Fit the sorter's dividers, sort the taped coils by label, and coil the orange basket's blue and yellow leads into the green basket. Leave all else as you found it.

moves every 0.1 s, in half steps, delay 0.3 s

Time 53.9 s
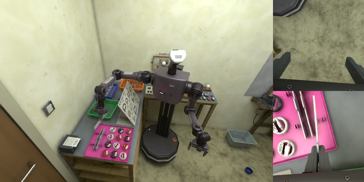C536 R416725453489596474408500538002e453652535 L629762388500600500589500455110e635723476

R496498628504540499500e547476579
R496500628502542498500
R494500627500542498500
R491500631502544500500
R490498627500544500500e560484555
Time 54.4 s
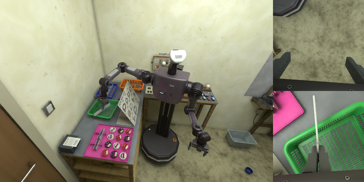C536 R414724485482597481426500568002e466644559 L629762388500600500589500455110e635723476

R488498626500544500500e556490546
R486498628500544500500e551486537
R483500629502542500500e545488530
R486500628502540498500e536494522
R486500628500538498500e529494516
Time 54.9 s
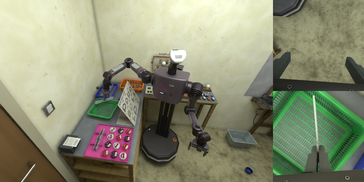C536 R411725521477597490461500592002e482638573 L629762388500600500589500455110e635723476

R488500628500536498500e526494514
R488500626502532498500e515496507
R492502627503528496500e509496504
R494502627500524498500e507498504
R496502626500518500500e505502503
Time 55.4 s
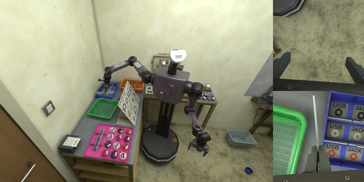C536 R406725557477597499496500600002e491637578 L629762388500600500589500455110e635723475

R498504626500512500500
R499504624501508504500
R497508620501504506500
R497520602501502506500
R496532577
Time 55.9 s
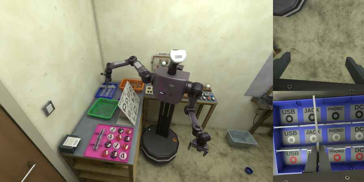C536 R405727596477597503512500599002e491637578 L629762389500600500589500455110e635723475

R498534540
R500530510
R502516498
hold
hold
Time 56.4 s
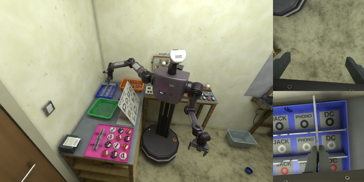C536 R404735610475597503513500599002e486643576 L628762389500600500589500455110e635723475

hold
R500504500
R498510500
R498512498
R502510498
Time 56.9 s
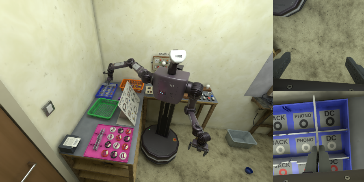C536 R404737610475597503513500599002e486643576 L629762389500600500589500455110e635723475

R504508501
R502510500
hold
hold
hold
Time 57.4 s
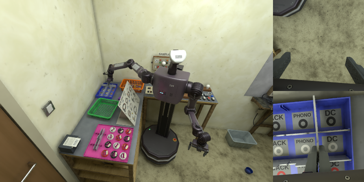C536 R404740609475597503513500599002e485645575 L629762389500600500589500455110e635723475

R502506498
R502518498502500502500
R502526500
R502526500
R502522500
